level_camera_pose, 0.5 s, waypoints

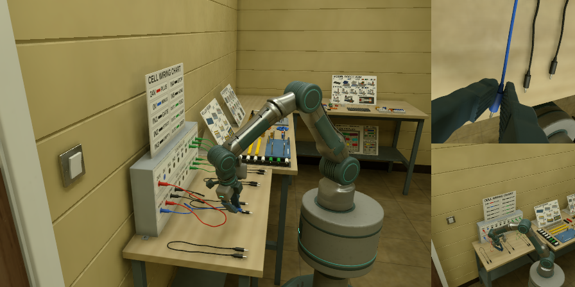R 75 642 1070, 23 93 29, 44 -37 82, 9. Base. Camera 716, 0 34 94, 100 0 0
R519660517523593529544463582009 B500500500

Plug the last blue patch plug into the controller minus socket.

R516647517533594507587467537005
